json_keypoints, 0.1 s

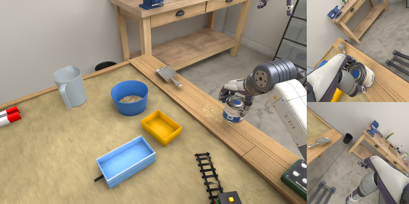R 544 66 341, 0 0 -100, 100 0 0, 96, tips 15 -12 123, 21 106 124, 4 106 125, -13 107 122, -28 104 102. L 400 382 115, 0 0 -100, -94 34 0, 66, tips 15 -9 124, 21 -90 125, 4 -90 125, -12 -84 122, -27 -85 109. Camera 124 899 596, 63 -40 -66, -56 -83 -3
{"right": {"points": [544.6, 65.8, 461.4, 486.4, 65.8, 341.4, 602.4, 65.7, 341.3], "thumb": [14.9, -11.9, 123.1], "index": [21.1, 105.6, 124.2], "middle": [3.9, 106.2, 125.3], "ring": [-12.6, 106.7, 121.6], "little": [-28.1, 104.3, 102.2]}, "left": {"points": [400.2, 382.0, 234.7, 359.4, 397.1, 114.9, 440.4, 367.5, 114.5], "thumb": [14.8, -8.9, 124.4], "index": [21.2, -90.4, 125.3], "middle": [3.9, -89.9, 125.3], "ring": [-12.4, -83.9, 121.7], "little": [-27.4, -85.2, 109.3]}}

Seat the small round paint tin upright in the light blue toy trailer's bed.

{"right": {"points": [544.3, 65.5, 461.5, 486.2, 65.5, 341.5, 602.2, 65.4, 341.5]}, "left": {"points": [401.6, 389.6, 239.7, 367.3, 401.2, 119.8, 435.2, 378.8, 119.6], "thumb": [17.7, -49.5, 114.5], "index": [20.3, -65.4, 123.4], "middle": [4.7, -76.4, 123.4], "ring": [-12.4, -83.4, 121.6], "little": [-27.4, -84.8, 109.3]}}
